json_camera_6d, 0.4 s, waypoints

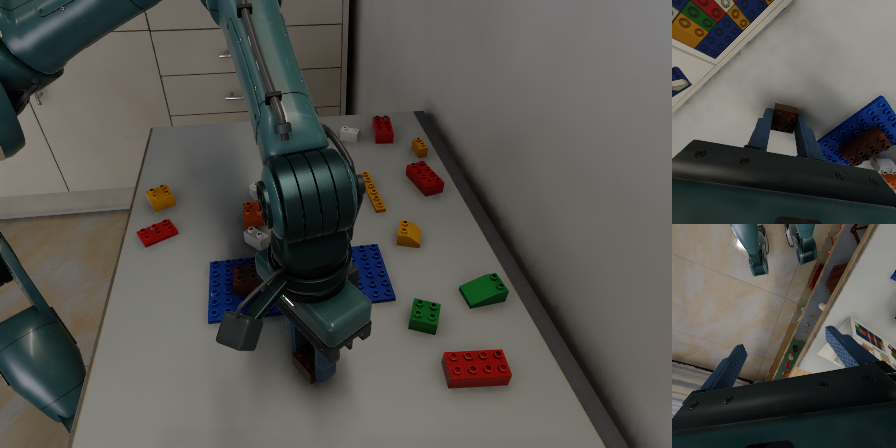R -393 62 190, -2 75 66, 73 -44 52, 110. L -24 135 491, -2 75 66, -65 -51 57, 30. Base. Camera 463, 2 -75 -66
{"right": {"position": [-0.393, 0.062, 0.190], "rotation": [-0.679, -0.493, 0.544, 0.734, -0.440, 0.518], "gripper": 0.110}, "left": {"position": [-0.024, 0.135, 0.491], "rotation": [-0.764, 0.419, -0.491, -0.646, -0.513, 0.566], "gripper": 0.030}, "base": [0.000, 0.000, 0.000]}

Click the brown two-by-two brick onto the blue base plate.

{"right": {"position": [-0.393, 0.061, 0.190], "rotation": [-0.679, -0.493, 0.544, 0.734, -0.440, 0.518], "gripper": 0.110}, "left": {"position": [-0.027, 0.089, 0.489], "rotation": [-0.877, 0.308, -0.368, -0.480, -0.585, 0.654], "gripper": 0.022}, "base": [0.000, 0.000, 0.000]}
